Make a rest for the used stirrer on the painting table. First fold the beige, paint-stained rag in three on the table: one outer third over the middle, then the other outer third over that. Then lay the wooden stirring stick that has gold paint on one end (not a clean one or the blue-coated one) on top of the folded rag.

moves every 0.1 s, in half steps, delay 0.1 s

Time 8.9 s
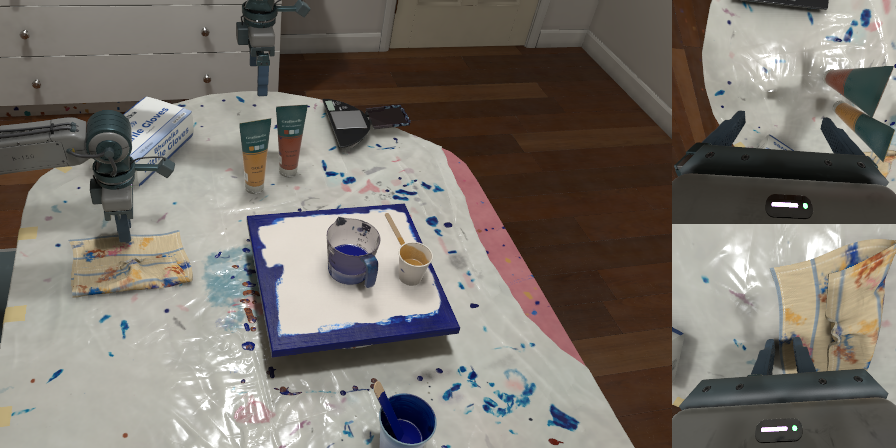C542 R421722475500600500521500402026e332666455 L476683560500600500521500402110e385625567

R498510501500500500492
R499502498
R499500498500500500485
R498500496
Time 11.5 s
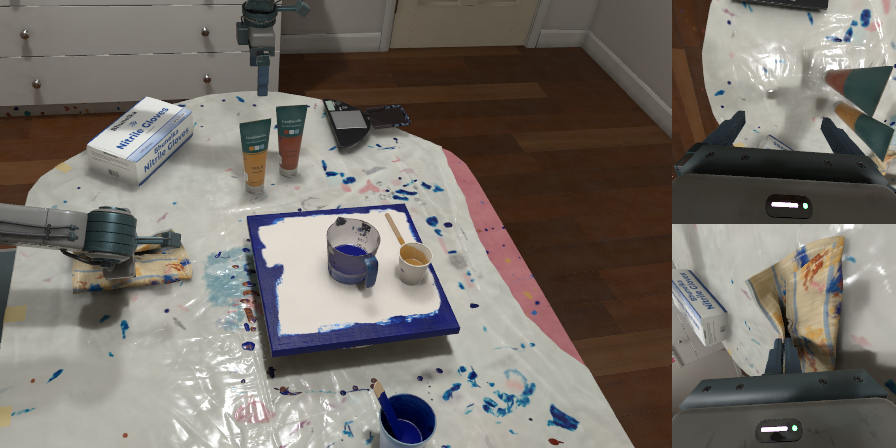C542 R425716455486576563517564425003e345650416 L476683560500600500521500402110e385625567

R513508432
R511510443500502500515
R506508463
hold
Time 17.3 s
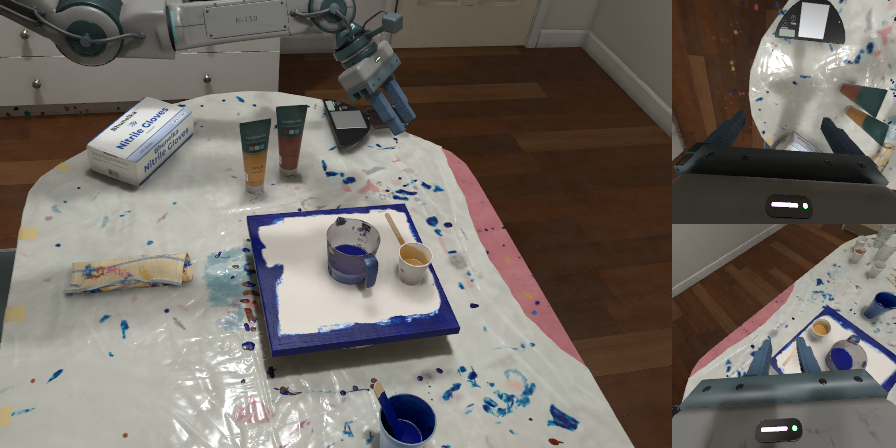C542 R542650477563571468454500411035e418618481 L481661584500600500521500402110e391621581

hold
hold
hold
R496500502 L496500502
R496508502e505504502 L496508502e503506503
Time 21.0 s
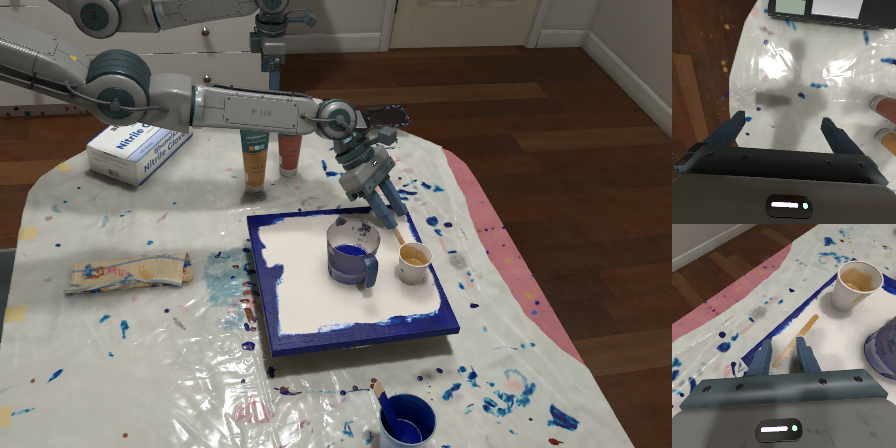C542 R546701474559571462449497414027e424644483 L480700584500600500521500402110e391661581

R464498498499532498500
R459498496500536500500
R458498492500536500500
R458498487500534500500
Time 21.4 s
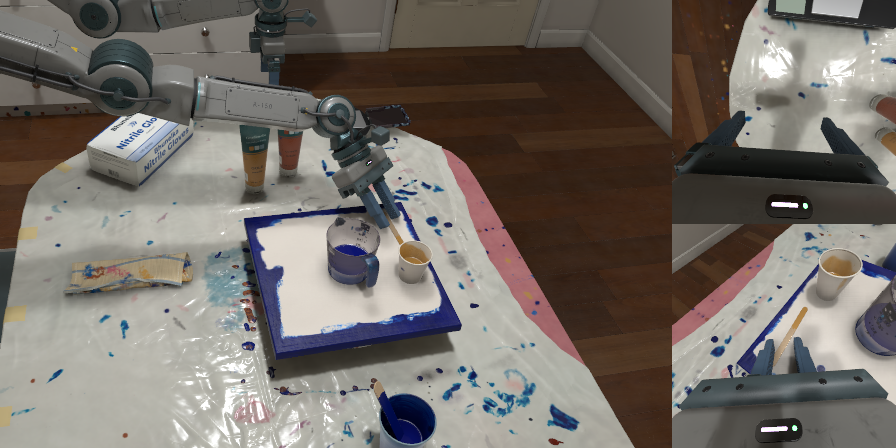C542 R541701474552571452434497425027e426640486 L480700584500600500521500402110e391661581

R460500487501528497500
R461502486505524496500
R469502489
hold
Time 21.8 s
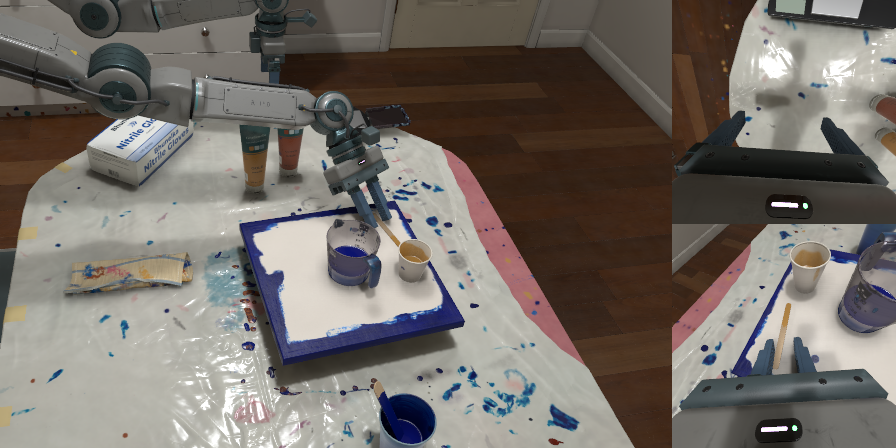C542 R537702473548570447426500433027e423647486 L480700584500600500521500402110e391661581

hold
R492502497500502500474
hold
hold
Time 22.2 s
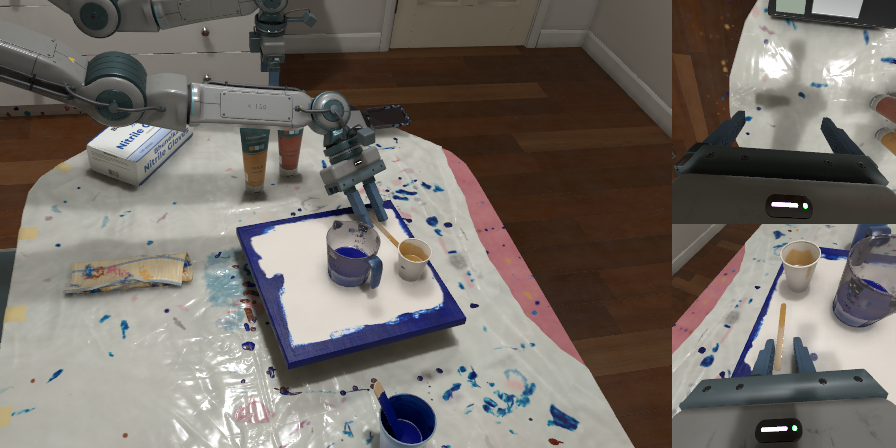C542 R537702472547570446424500434015e422648486 L480700584500600500521500402110e391661581

R493502499501500502500
hold
R496502500
hold
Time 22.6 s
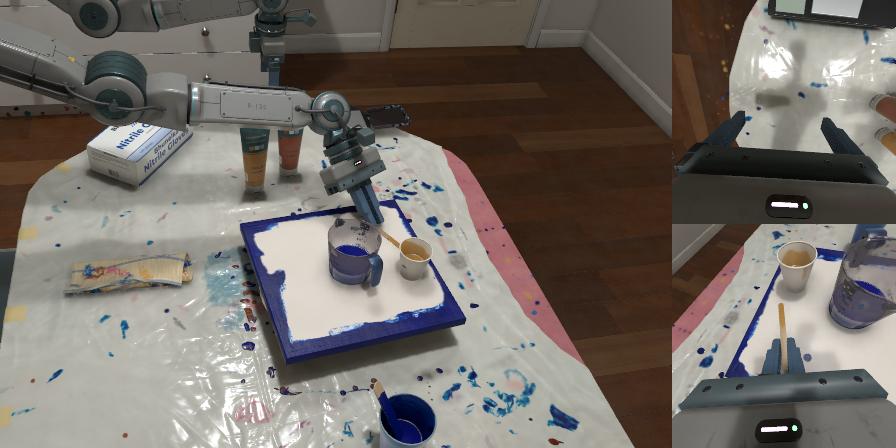C542 R536702472547570446425500434009e422648486 L480700584500600500521500402110e391661581

hold
hold
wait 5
R494498500
R492488501
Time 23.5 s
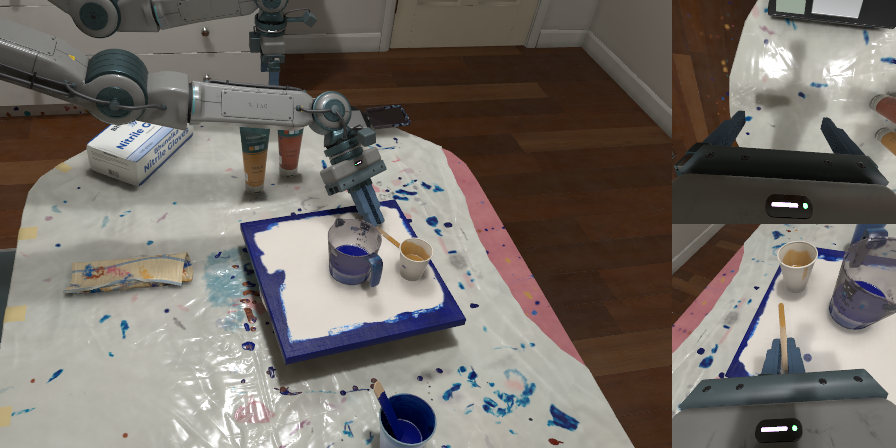C542 R537702472546570446424500434009e423647486 L480700584500600500521500402110e391661581

R491476504
R491462504
R491456504
R490466502
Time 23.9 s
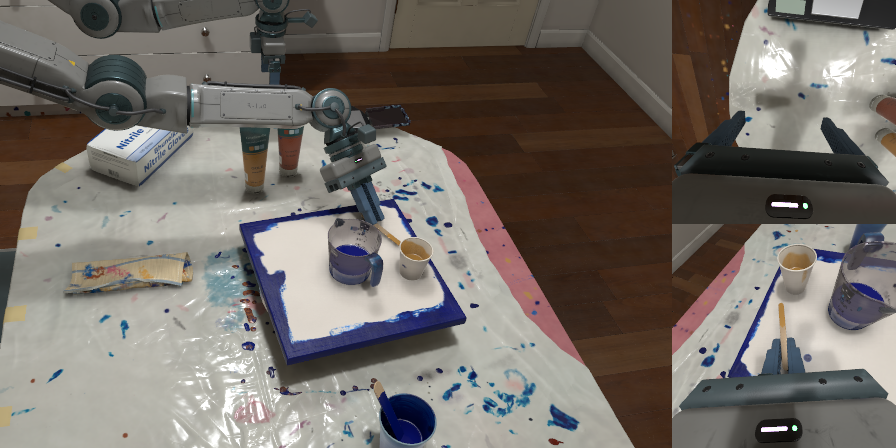C542 R536699472546571447425500434009e421651486 L481701584500600500521500402110e391661581

hold
hold
R496494502
hold
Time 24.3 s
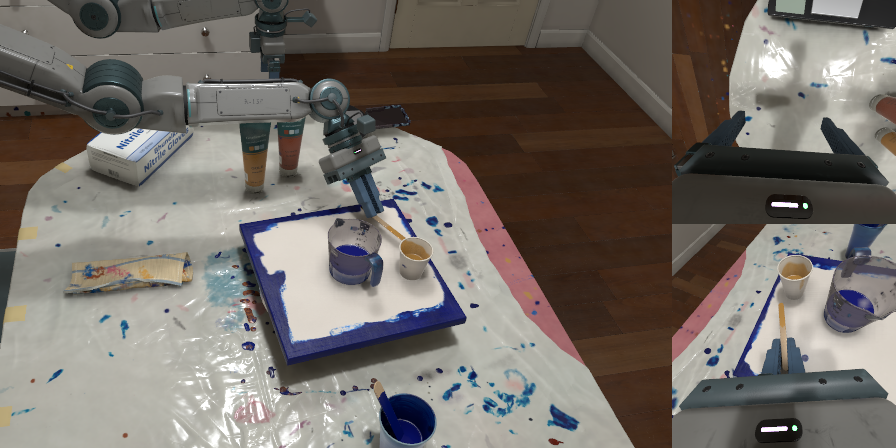C542 R536696472546571447425500434009e420652486 L480701584500600500521500402110e391661581

hold
hold
hold
hold
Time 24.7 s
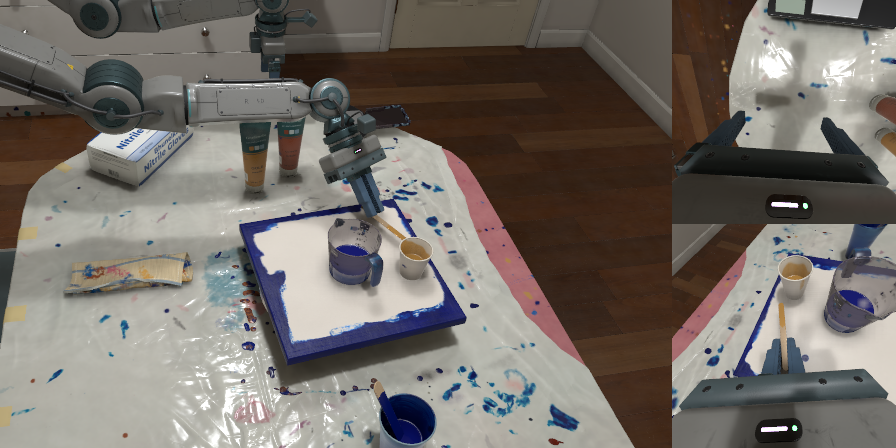C542 R536696473546571447425500434009e420652486 L480700584500600500521500402110e391661581

R494496500
hold
hold
R496496500
hold
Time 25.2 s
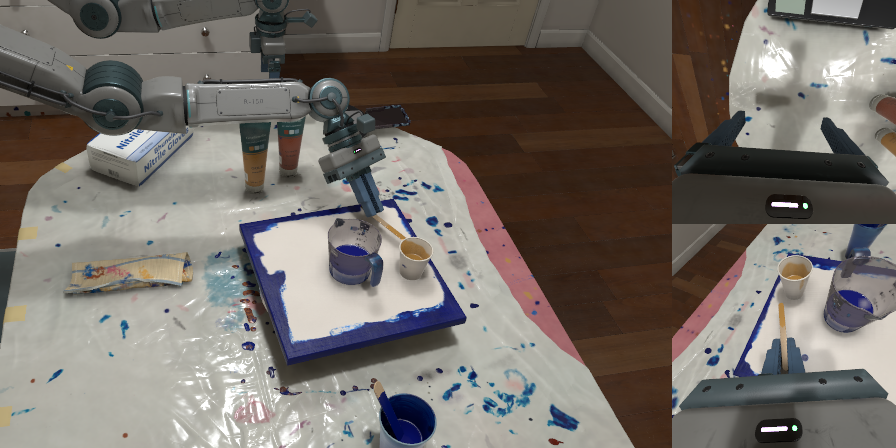C542 R535695473546571447425500434009e420652486 L480700584500600500521500402110e391661581

hold
R483474496500490500500
R467454494500480500500
R453436492499472498500
R442420490499464498500
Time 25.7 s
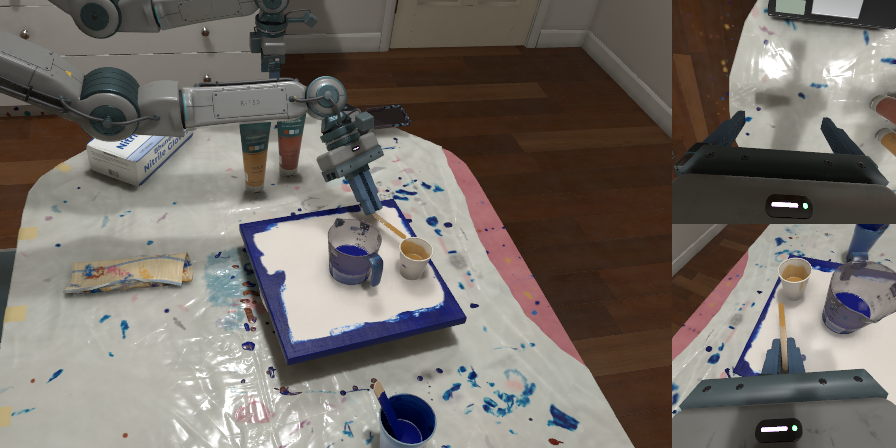C542 R532691472550571451430500428009e415662483 L480701584500600500521500402110e391661581

R432406487499458498500
R418404485500452500500
R403410482498450501500
R387440478498452501500
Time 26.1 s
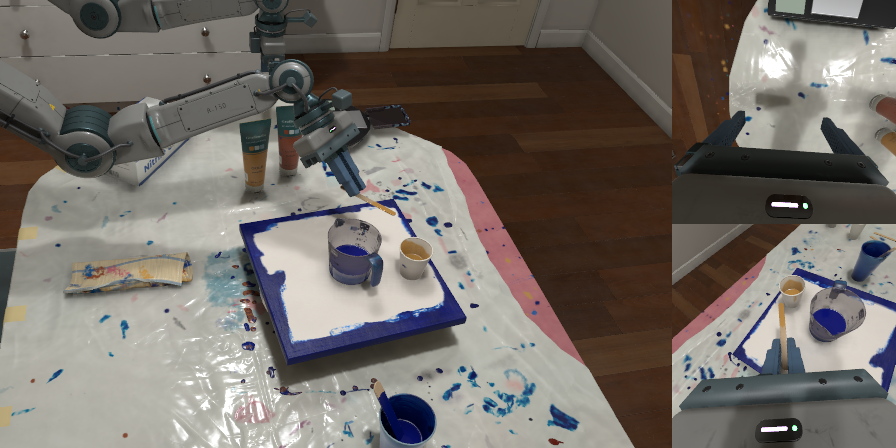C542 R522678470560571463447501415009e405675475 L480701584500600500521500402110e391661581

R373470476498458501500
R364504475500464500500
R361526474500470500500
R361538474500472500500
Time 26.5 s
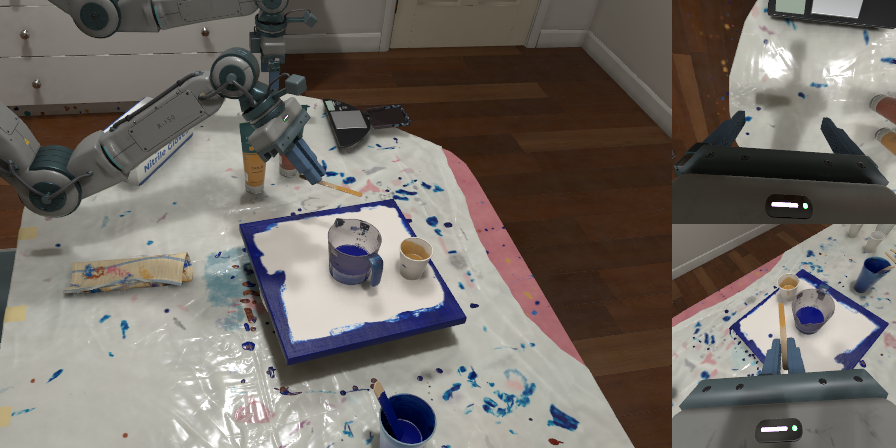C542 R500675466568570478469500405009e390687461 L480700584500600500521500402110e391661581

R360544472500474500500
R360546472500474500500
R360546472501476502500
R361548474501476502500
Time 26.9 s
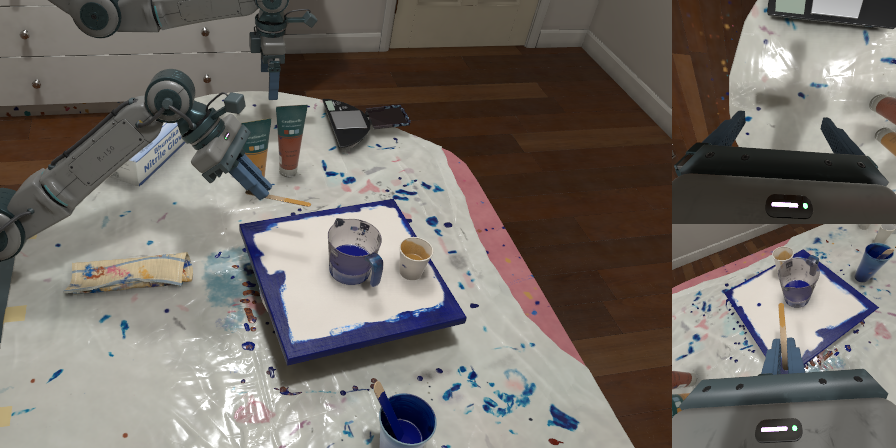C542 R478682461570570488483500401009e370695442 L480701584500600500521500402110e391661581

R363550473501476502500
R365556474500476500500
R370560474500478500500
R375566477501480502500
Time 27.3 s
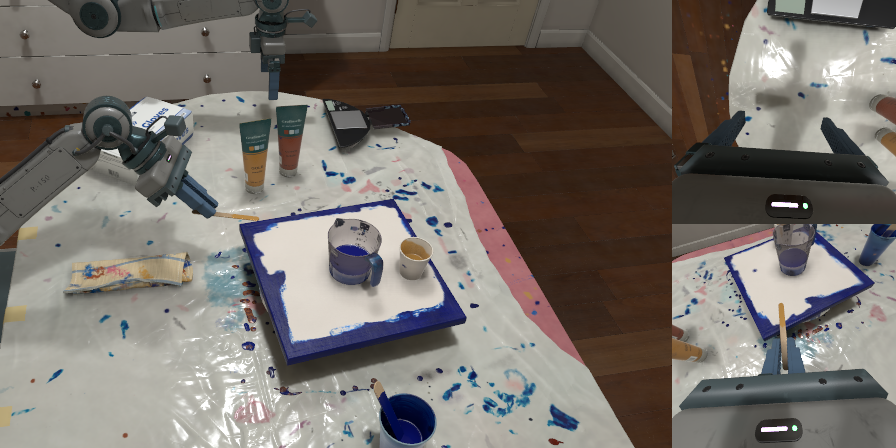C542 R460689457571570496494500400009e347691417 L480701584500600500521500402110e391661581

R380570477501482502500
R385574479501482502500
R387578480500484500500
R389578479500484500500
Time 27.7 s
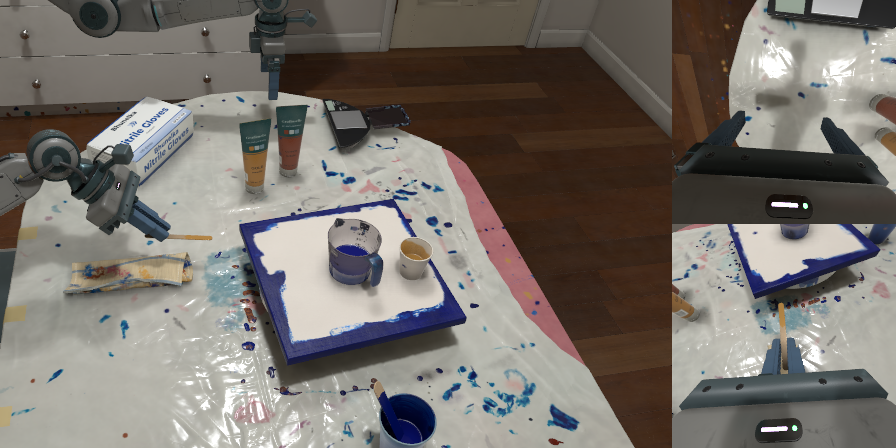C542 R439703453571570504505500400009e327678398 L480701584500600500521500402110e391661581

R392578480500486500500
R418558485500488500500
R449534491
hold
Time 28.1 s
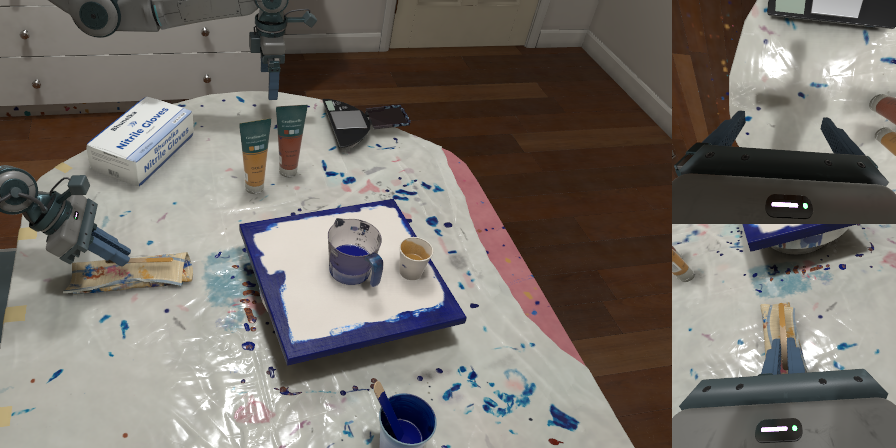C542 R425713450571570509512500401009e315666390 L480700584500600500521500402110e391661581

hold
hold
hold
hold
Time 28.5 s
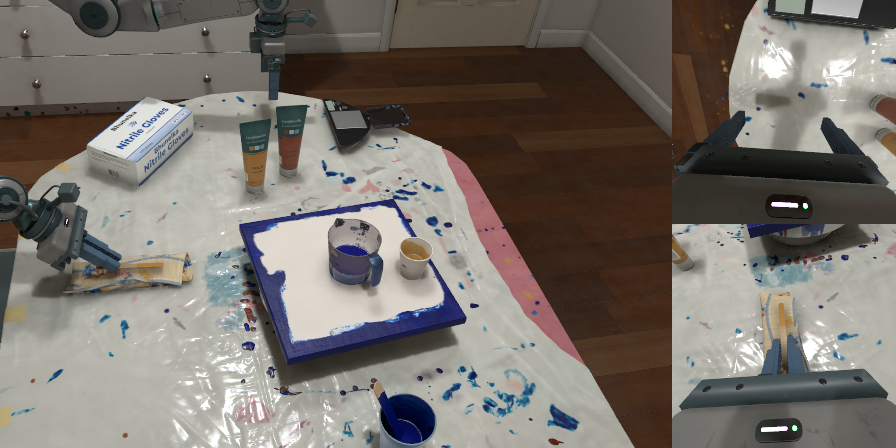C542 R424714450570570509513500401009e314665390 L480701584500600500521500402110e391661581

hold
R501498502
R503498501
hold
R500498500
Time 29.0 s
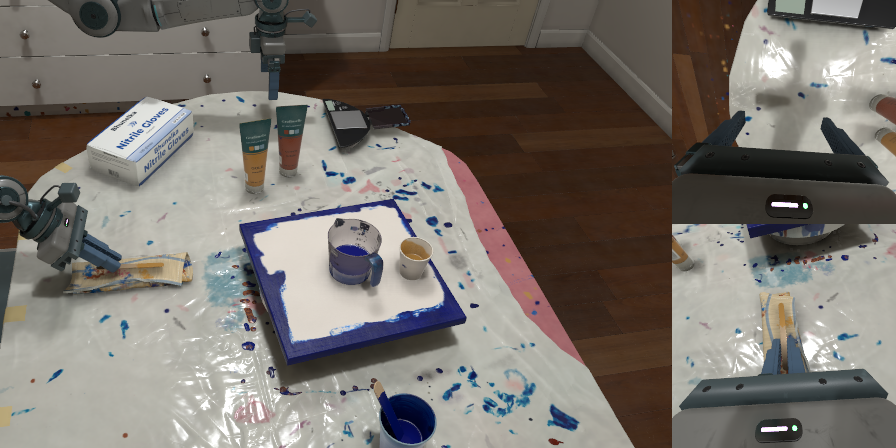C542 R424714450570570509513500401009e314666390 L480701584500600500521500402110e391661581

hold
hold
R498516501
R498532501500500500510
R496534502
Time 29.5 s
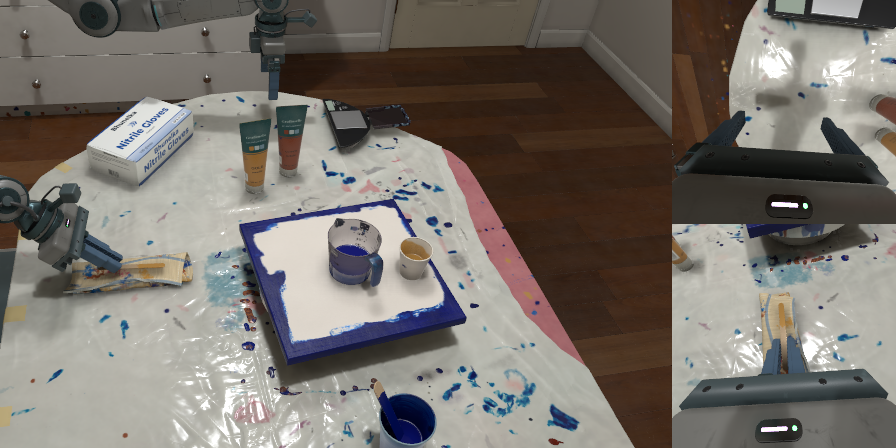C542 R425716450570570509513500401009e313668392 L480701584500600500521500402110e391661581

R496522502
R498510501
R498502501
hold
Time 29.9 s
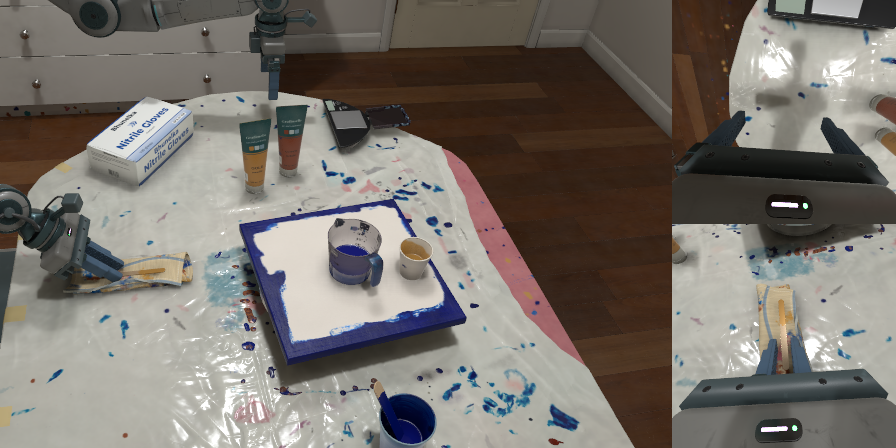C542 R424719450570570509513500401019e311671394 L480700584500600500521500402110e391661581

R498492501500500500503
R498472501
R498448501500500500509
R498418501
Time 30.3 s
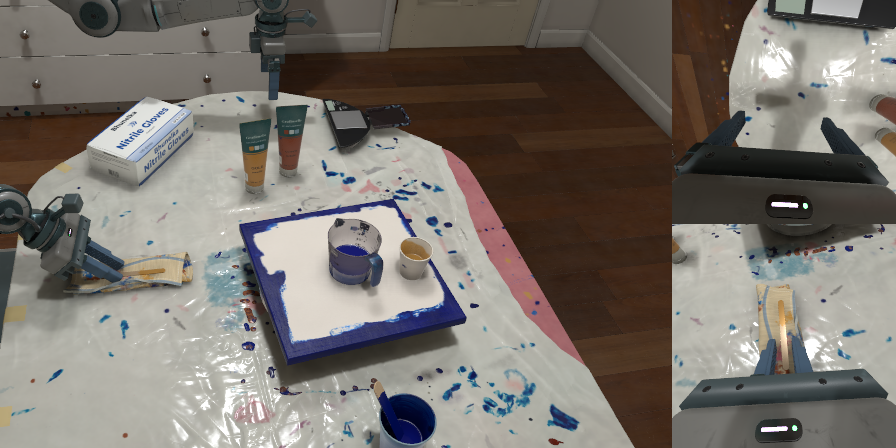C542 R424716450570570509513500401031e313668392 L480700584500600500521500402110e391661581

R496400502500500500510
R496394502
R498398501
R499408503
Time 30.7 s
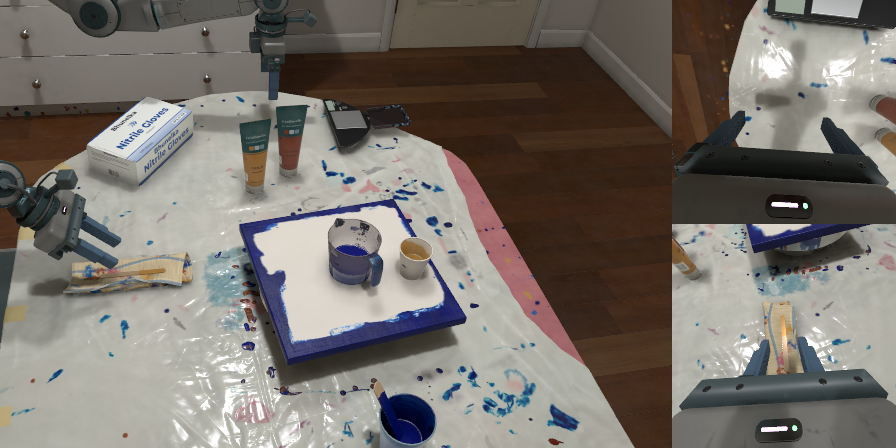C542 R424703450570570509513500401041e327648378 L480700584500600500521500402110e391661581

R499436503
R497464503
hold
hold
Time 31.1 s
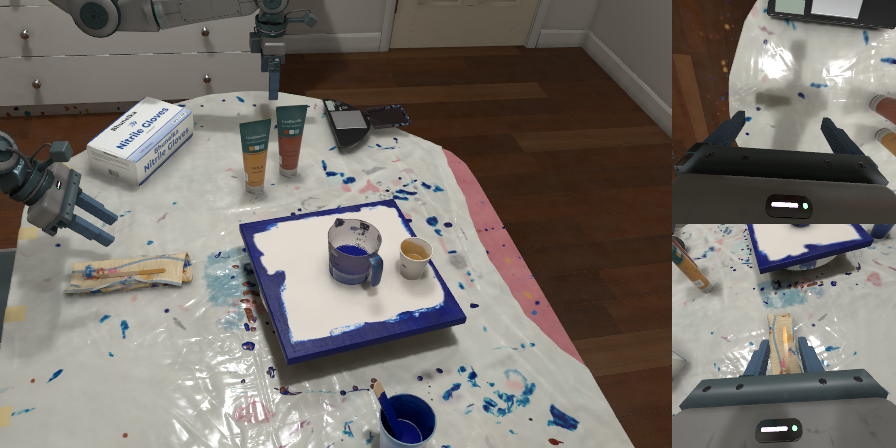C542 R424694450570571509513500401041e339630372 L480701584500600500521500402110e391661581

hold
hold
hold
hold
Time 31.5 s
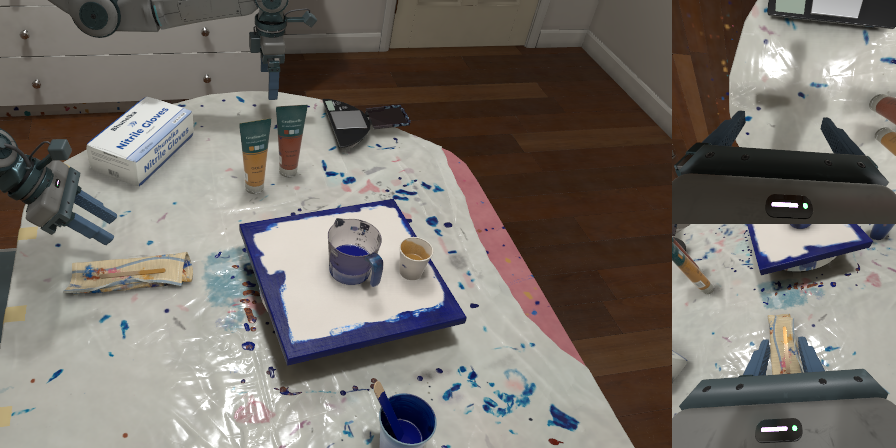C542 R424693450570570509513500401041e339630372 L480701584500600500521500402110e391661581

hold
hold
hold
hold
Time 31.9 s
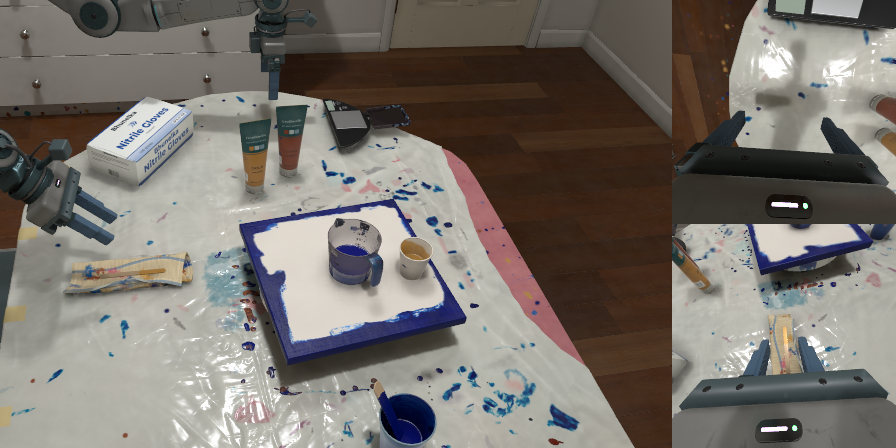C542 R424693450570570509513500401041e339630372 L480700584500600500521500402110e391661581

hold
hold
hold
hold
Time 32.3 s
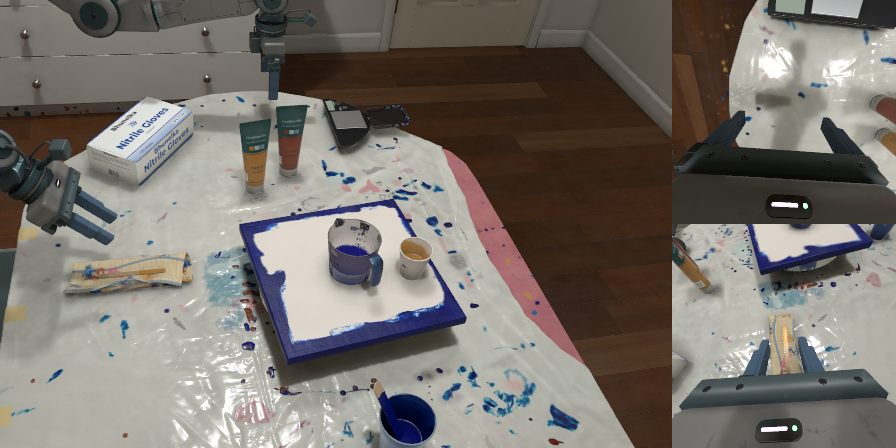C542 R424693450570570509513500401041e339630372 L480700584500600500521500402110e391661581

done
